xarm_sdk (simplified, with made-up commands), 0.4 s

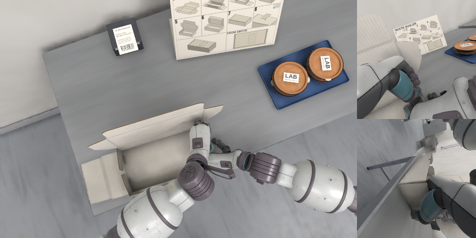R 756 -138 33, 69 1 -72, 1 100 2, 25, tips 21 35 153, 30 80 154, 6 81 154. L 779 -131 99, 6 -29 -96, -98 15 -11, 8, tips 22 -46 151, 30 -74 155, 6 -75 154. Base. Camera 706 6 1079, 17 -6 -98, -33 -94 0
right.set_servo_cartesian([755.5, -138.3, 33.5, 178.8, 43.5, 178.7])
right.set_gripper_position(177)
right.move_thumb(21.3, 35.4, 152.6)
right.move_index(30.0, 80.5, 154.2)
right.move_middle(5.5, 80.5, 154.0)
left.set_servo_cartesian([778.6, -130.8, 99.2, -173.7, -15.9, -100.3])
left.set_gripper_position(56)
left.move_thumb(22.4, -46.2, 151.2)
left.move_index(29.5, -74.1, 154.6)
left.move_middle(5.8, -74.7, 154.0)
base.move(0.0, 0.0, 0.0)

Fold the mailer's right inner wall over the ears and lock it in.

right.set_servo_cartesian([760.3, -139.1, 27.9, 178.8, 43.2, 178.7])
right.set_gripper_position(180)
right.move_thumb(21.4, 35.3, 152.6)
right.move_index(30.0, 81.0, 154.2)
right.move_middle(5.5, 80.6, 154.0)
left.set_servo_cartesian([780.0, -130.5, 65.7, -174.0, -14.8, -100.1])
left.set_gripper_position(306)
left.move_thumb(9.8, -12.8, 153.9)
left.move_index(29.5, -78.1, 154.6)
left.move_middle(5.8, -78.7, 154.0)
base.move(0.1, 0.0, 0.0)
